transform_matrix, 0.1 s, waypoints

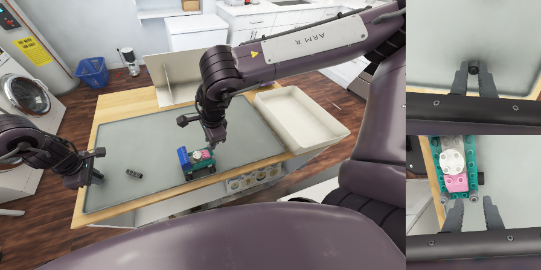R 381 -97 122, 0 0 -100, 99 14 0, 28. L 369 333 28, 0 0 -100, -99 -13 0, 14. Base. Head -12 54. Camera 127 -14 539, 57 -12 -81, -21 -98 0
right matrix: -0.139 0.990 0.000 0.381 0.990 0.139 0.001 -0.097 0.001 0.000 -1.000 0.122; gripper: 0.028
left matrix: 0.133 -0.991 -0.002 0.369 -0.991 -0.133 -0.003 0.333 0.002 0.002 -1.000 0.028; gripper: 0.014
base: 0.000 0.000 0.000
head: -0.211 0.942

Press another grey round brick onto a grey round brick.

right matrix: -0.142 0.990 -0.003 0.366 0.990 0.142 0.002 -0.084 0.002 -0.003 -1.000 0.140; gripper: 0.046
left matrix: 0.135 -0.991 0.001 0.368 -0.991 -0.135 -0.003 0.333 0.003 -0.001 -1.000 0.028; gripper: 0.000
head: -0.223 0.942
